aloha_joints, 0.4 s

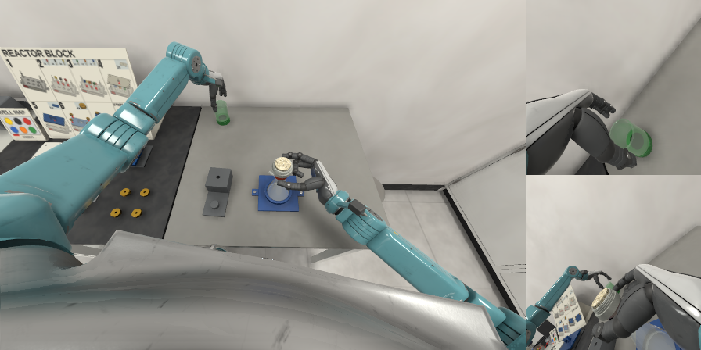R joints 11 39 -49 120 -16 -3 135, 374 2 153, 0 100 0, 100 0 0, 46, tips 15 5 124, 15 89 125, 6 44 74. L joints 62 26 -37 59 36 -65 13, 677 290 100, 0 0 -100, -100 3 0, 81, tips 15 0 124, 21 -96 127, 4 -96 125. Torso joints 348. Base. Head 11 59. Camera 121 12 538, 50 9 -86, 18 -98 0
[1.080, 0.446, -0.640, 1.026, 0.634, -1.135, 0.234, 0.85, 0.015, 0.000, 0.124, 0.021, -0.096, 0.127, 0.004, -0.096, 0.125, 0.195, 0.679, -0.848, 2.097, -0.278, -0.059, 2.355, 0.48, 0.015, 0.005, 0.124, 0.015, 0.089, 0.125, 0.006, 0.044, 0.074, 0.348, 0.000, 0.000, 0.000, 0.185, 1.033]

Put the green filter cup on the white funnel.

[1.046, 0.429, -0.643, 0.981, 0.621, -1.068, 0.222, 0.49, 0.015, -0.019, 0.124, 0.021, -0.081, 0.126, 0.004, -0.076, 0.125, 0.196, 0.677, -0.848, 2.094, -0.278, -0.057, 2.355, 0.35, 0.015, 0.014, 0.124, 0.015, 0.080, 0.125, 0.006, 0.044, 0.074, 0.348, 0.000, 0.000, 0.000, 0.185, 1.033]
